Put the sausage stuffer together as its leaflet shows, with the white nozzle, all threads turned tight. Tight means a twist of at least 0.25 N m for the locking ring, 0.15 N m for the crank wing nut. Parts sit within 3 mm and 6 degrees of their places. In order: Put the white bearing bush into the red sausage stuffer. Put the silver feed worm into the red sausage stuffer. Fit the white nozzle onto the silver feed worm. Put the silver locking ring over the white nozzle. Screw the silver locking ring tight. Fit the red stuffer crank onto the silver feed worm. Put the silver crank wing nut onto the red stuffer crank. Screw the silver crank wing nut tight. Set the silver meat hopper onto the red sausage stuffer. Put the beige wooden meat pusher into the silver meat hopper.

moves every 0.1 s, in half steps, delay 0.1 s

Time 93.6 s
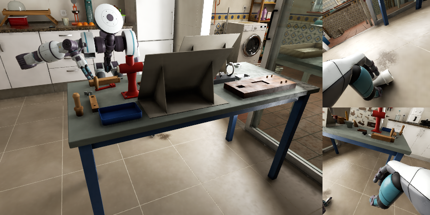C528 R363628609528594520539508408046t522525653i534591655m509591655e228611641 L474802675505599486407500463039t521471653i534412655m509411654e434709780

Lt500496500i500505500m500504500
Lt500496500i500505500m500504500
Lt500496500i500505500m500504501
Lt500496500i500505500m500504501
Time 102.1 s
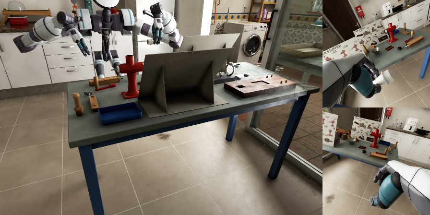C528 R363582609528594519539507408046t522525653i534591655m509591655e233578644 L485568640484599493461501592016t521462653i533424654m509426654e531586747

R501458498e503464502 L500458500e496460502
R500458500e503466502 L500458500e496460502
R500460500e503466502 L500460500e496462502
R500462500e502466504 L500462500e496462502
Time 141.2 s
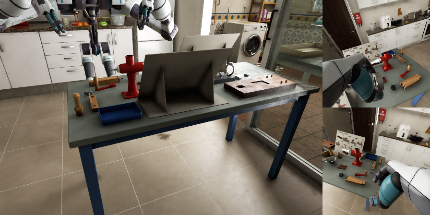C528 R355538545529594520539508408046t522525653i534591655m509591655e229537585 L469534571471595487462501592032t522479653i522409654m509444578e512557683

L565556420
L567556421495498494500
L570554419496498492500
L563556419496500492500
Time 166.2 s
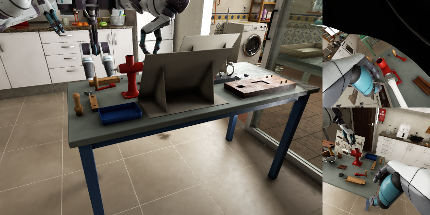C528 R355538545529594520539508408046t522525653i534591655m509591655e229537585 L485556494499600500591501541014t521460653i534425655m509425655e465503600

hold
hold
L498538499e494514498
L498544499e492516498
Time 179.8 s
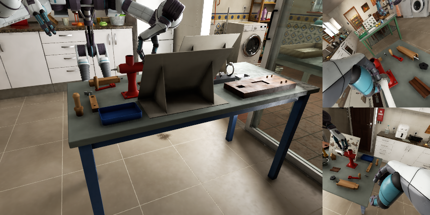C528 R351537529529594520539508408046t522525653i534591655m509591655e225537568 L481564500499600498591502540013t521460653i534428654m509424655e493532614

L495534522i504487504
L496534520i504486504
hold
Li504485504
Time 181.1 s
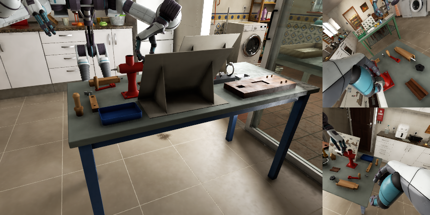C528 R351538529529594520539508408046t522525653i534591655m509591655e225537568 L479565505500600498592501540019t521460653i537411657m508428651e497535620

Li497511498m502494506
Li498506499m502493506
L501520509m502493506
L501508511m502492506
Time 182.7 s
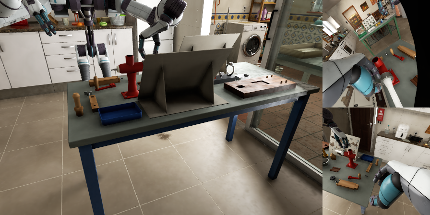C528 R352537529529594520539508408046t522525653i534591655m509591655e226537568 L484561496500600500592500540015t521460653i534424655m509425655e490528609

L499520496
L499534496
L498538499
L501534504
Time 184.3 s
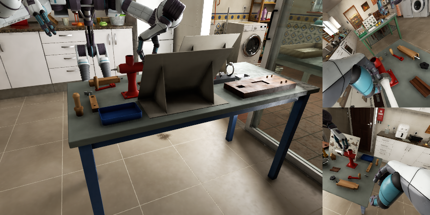C528 R352538529529594520539508408046t522525653i534591655m509591655e225537568 L482564498499600500591501541022t521463653i535420655m509421654e492530612

L492436506i500496500
L491432516500498500500i496508499
L489438528501490503500i495511499
L484448551503476505500i497508499e546506561
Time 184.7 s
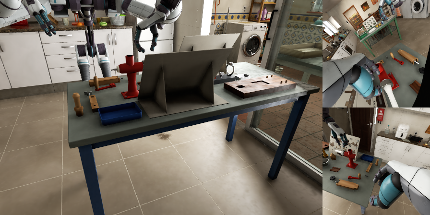C528 R351538529529594520539508408046t522525653i534591655m509591655e226537568 L480551500500600500591500541033t521467653i536411656m509417655e493527612

L480458576505462510500
L478466590504454514500
L475472591504450514500
L475476586506450514500
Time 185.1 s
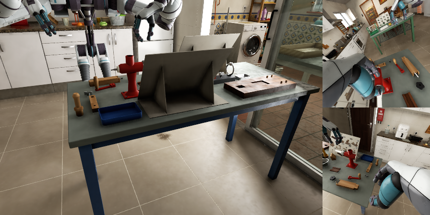C528 R352538529529594520539508408046t522525653i534591655m509591655e225537568 L475542516494600502575504566030t521467653i534417655m509417655e504530630

L476476583506450514500e547508609
L478478581504450514500
L478476583504450514500
L477480587506450514500
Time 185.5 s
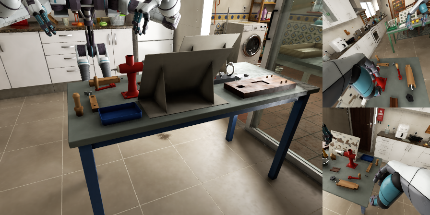C528 R352538528529594520539508408046t522525653i534591655m509591655e225537568 L470536534485599501545506589030t521467653i534417655m509417655e515532653

L476484589506450514500
L474482588504450514500
L475480586504450514500
L473478584506450514500
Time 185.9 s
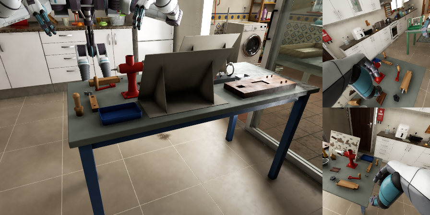C528 R352538529529594520539508408046t522525653i534591655m509591655e225537568 L464532553476597496508506600030t521467653i534417655m509417655e520529675

L473480584507450513500e511458577
L475478584507450513500e509454576
L479476579505454512500
L488486551504472508500
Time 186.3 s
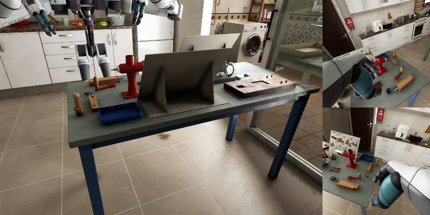C528 R352538529529594520539508408046t522525653i534591655m509591655e225537568 L458527571469594488470502595030t521467653i534417655m509417655e523521693

L496496518503490503500
hold
hold
hold
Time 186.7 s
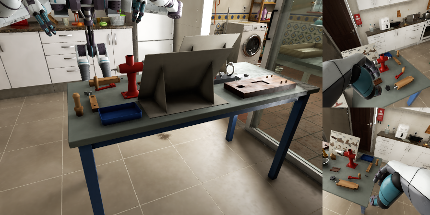C528 R352538528529594520539508408046t522525653i534591655m509591655e225537568 L457526575468594487461500592030t521467653i534417655m509417655e523517698

hold
L499498504
hold
hold
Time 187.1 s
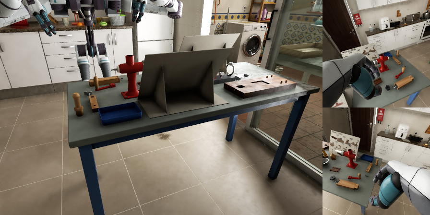C528 R352537529529594520539508408046t522525653i534591655m509591655e225537568 L457525576468594487462500592030t521467653i534417655m509417655e523517698

L500500500
hold
hold
B501501500
B502506500
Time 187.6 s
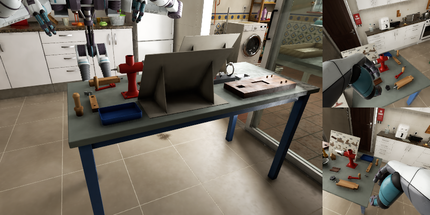C528 R352538529529594520539508408046t522525653i534591655m509591655e225537568 L457525576468594487462500592030t521467653i534417655m509417655e523517698

B504512501
B507518501
B509523501
B511528501
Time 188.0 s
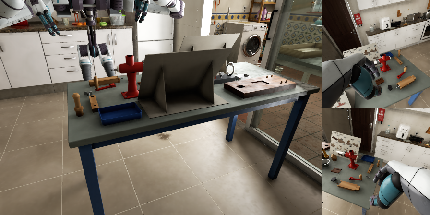C528 R358537529529594520539508408046t522525653i534591655m509591655e230537568 L463525576469594487462500592030t521467653i534417655m509417655e528517699

B512532501
B513534501
B514535502
L502500501 B514535502
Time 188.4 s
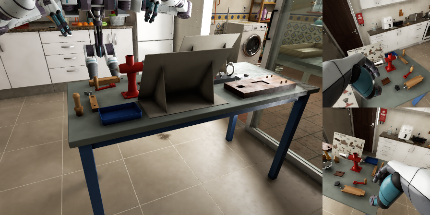C528 R373538529529594521539508408046t522525653i534591655m509591655e245537568 L479525577469594487461500592030t521467653i534417655m509417655e542517700

B513534501
B512532501
B511529501
B509525501
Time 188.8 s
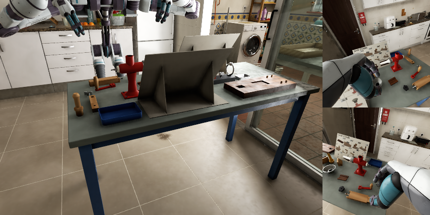C528 R390538530528594521540508409046t522525653i534591655m509591655e261537568 L495525578468594487461500592030t521467653i534417655m509417655e558517701

B508520501
B506515501
B503508501
hold
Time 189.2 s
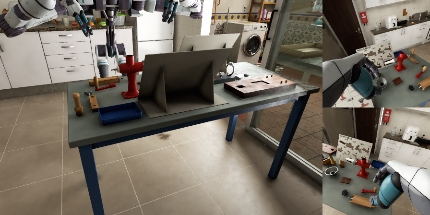C528 R399538530528594521540508409046t522525653i534591655m509591655e272537568 L504525579468594487461500592030t521467653i534417655m509417655e568517702

hold
hold
hold
hold
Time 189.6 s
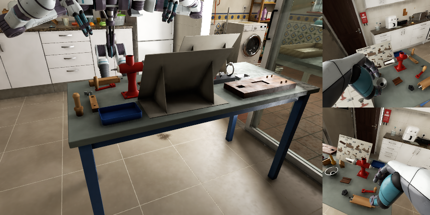C528 R398538530529594521540508409046t522525653i534591655m509591655e272537568 L503525579469594487461500592030t521467653i534417655m509417655e568517702

hold
hold
hold
R523542493494494506500t500502500i500498500m500499500
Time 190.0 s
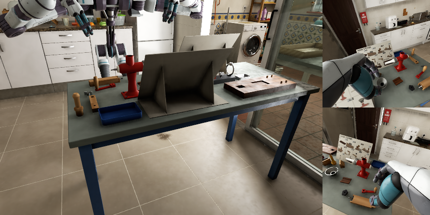C528 R399538530528594521540508409046t522525653i534591655m509591655e272537568 L504525579469594487461500592030t521467653i534417655m509417655e568517702

R549584487487486513500t500505500i500495500m500495500
R562600485487484515500t500508499i500496499m500497499
R561596487485484514500t500501500i500498500m500499500
R557594487485484514500t500501500i500499500m500499500
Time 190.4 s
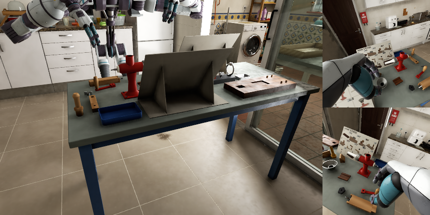C528 R408554527519597516548505412036t522530653i534587654m509588654e280545565 L504525579469594487460500592030t521467653i534417655m509417655e568517702

R553590486485486514500t500508498i499495499m500495499
R551588485485486514500t499500500i500499500m500499500
R551586485485486512500t500499500m500499500
R551588485485486512500m500501501e544536494
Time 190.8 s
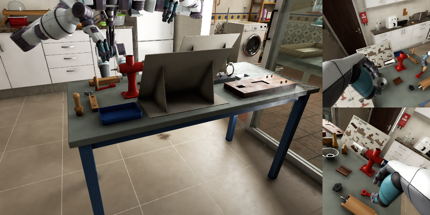C528 R419574524507600507557502418031t521533652i533584654m509585654e292555562 L504525579469594487461500592030t521467653i534417655m509417655e568517702

R547584490487488513500
R529554495491492508500
hold
hold
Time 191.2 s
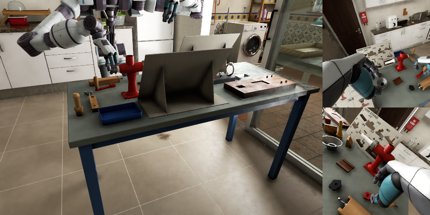C528 R427587522500600501563501422035t522530653i534586655m509586655e300562561 L504525579469594487461500592030t521467653i534417655m509417655e568517702

hold
R502526501
R504550499
R503560499
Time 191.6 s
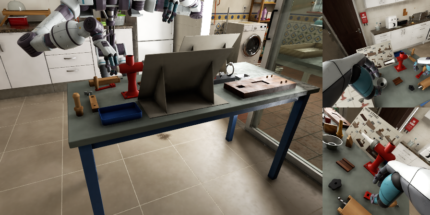C528 R427591522500600500563500422035t522530653i534586655m509586655e300563561 L504525579469594487461500592030t521467653i534417655m509417655e568517702

R499556497
R498554499
R500550500
R500538500498498499500
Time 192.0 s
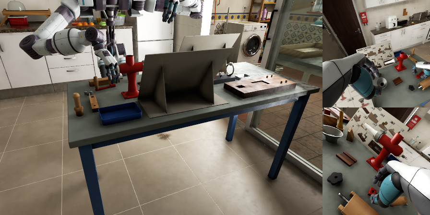C528 R427603521500600500563500422035t521530653i534586655m509586655e299568565 L504525579469594487461500592030t521467653i534417655m509417655e568517702

R500526500e494502506
R498514499
hold
hold
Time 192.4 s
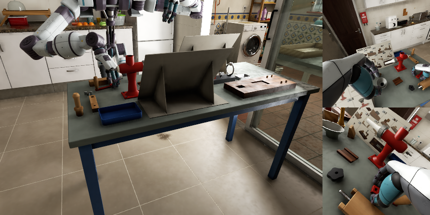C528 R427608521500600500563500423035t521530653i534586655m509586655e298569567 L504525579469594487461500592030t521467653i534417655m509417655e568517702

hold
Rt500503500i500496500m500496500
Rt500504500i500495500m500495500
Rt500504500i500495500m500495500
Rt500504500i500495500m500495500
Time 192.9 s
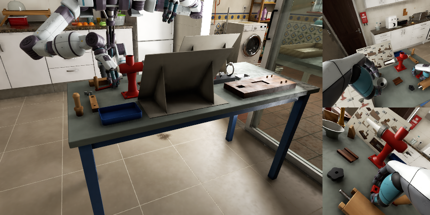C528 R427608521500600500563500423028t522533653i534582655m509582655e298569567 L504525579469594487461500592030t521467653i534417655m509417655e568517702

Ri500495500m500495500
Rt500503500i500495500m500494500
Rt500504499i499497499m500497499
Rt501518495i499493497m499493496
Rt503530489i498487495m499488493
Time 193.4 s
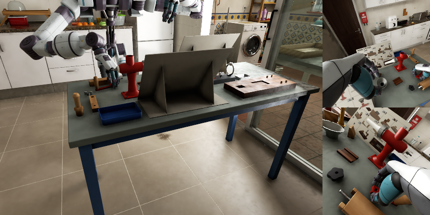C528 R427608521500600500563500423022t522535653i534578655m509578655e298569567 L504525579469594487461500592030t521467653i534417655m509417655e568517702

Rt504532488i498485495m499486493
Rt503532489i498484495m499485494
Rt503531489
hold
Rm499484493
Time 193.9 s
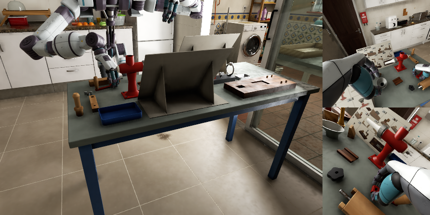C528 R427608521500600500563500423020t522537653i534577654m509578654e298569567 L504525579469594487461500592030t521467653i534417655m509417655e568517702

hold
R500484500
R499458502
R499438502
R500430500
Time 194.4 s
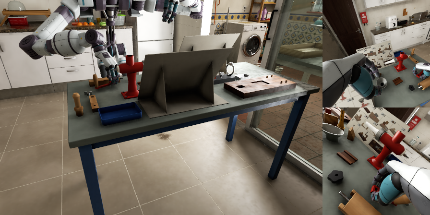C528 R427602522500600500563499423020t522537653i534577654m509578654e298568566 L504525579469594487461500592030t521467653i534417655m509417655e568517702

R500428500
R497430501e503472478
R496430501e504470476
R498432499e508474477
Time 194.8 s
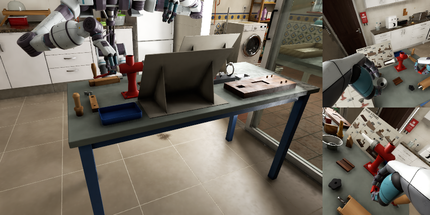C528 R426587522501600499563499423020t522537653i534577654m509578654e299563562 L504525579469594487461500592030t521467653i534417655m509417655e568517702

R500448500e510482482
R503472499
hold
hold
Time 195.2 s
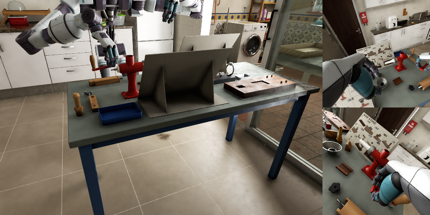C528 R427578522500600500563500423020t522537653i534577654m509578654e300559559 L504525579469594487461500592030t521467653i534417655m509417655e568517702

hold
R498490480518512496500
R498482461537524489500
R497480451546528488500
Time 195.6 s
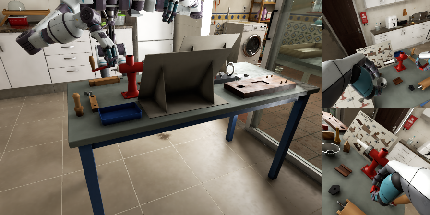C528 R426577519503600509559505419020t521537653i534577654m509578654e301559558 L504525579469594486461500592030t521467653i534417655m509417655e568517702

R496482450546528488500
R495482452546530488500
R494482456546530488500
R496484456544528487500
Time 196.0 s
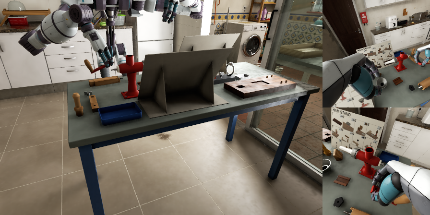C528 R426573510518589541542531415020t521537653i534577654m509578655e307559555 L504525579469594487460500592030t521467653i534417655m509417655e568517702

R494486454544528487500
R496490454544530487500
R496492456544530489500t505531489
R495492458544528489500e520502492
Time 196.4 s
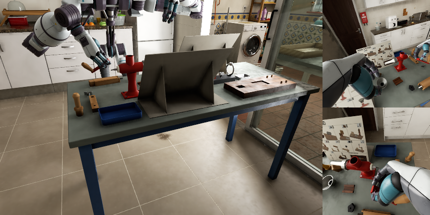C528 R426569502538569562529556422020t521537652i534577654m509578655e312561554 L504525579469594487461500592030t521467653i534417655m509417655e568517702

R492490460546528488500
R492490460546528488500
R494490460544530487500
R494494462544530489500
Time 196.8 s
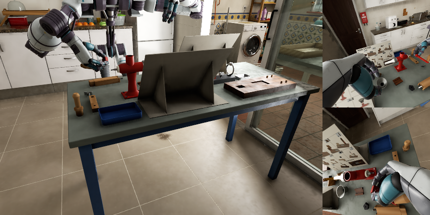C528 R426566493557540572520578440020t521537653i534577654m509578655e317562553 L504525579469594486460500592030t521467653i534417655m509417655e568517702

R494502462546528488500
R496512461546528488500
R496526461544528487500
R502548463540526488500
